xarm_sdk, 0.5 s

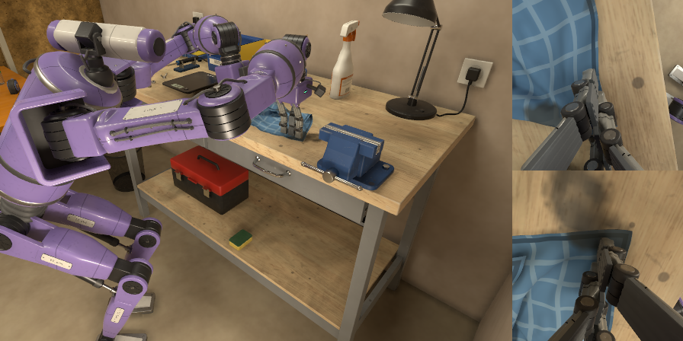R 680 28 917, 2 2 -100, -63 -77 -3, 0. L 534 143 926, 18 -19 -96, -71 -70 0, 0. Camera 517 -917 1397, 5 83 -55, 100 -6 0
right.set_servo_cartesian([680.4, 27.8, 916.9, -178.3, -0.4, -39.3])
right.set_gripper_position(0)
left.set_servo_cartesian([534.0, 143.5, 926.3, 179.8, -15.5, -45.5])
left.set_gripper_position(0)

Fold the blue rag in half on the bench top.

right.set_servo_cartesian([671.7, 14.0, 913.9, -166.1, -0.5, -43.3])
left.set_servo_cartesian([534.3, 143.3, 925.4, 179.8, -15.6, -45.5])
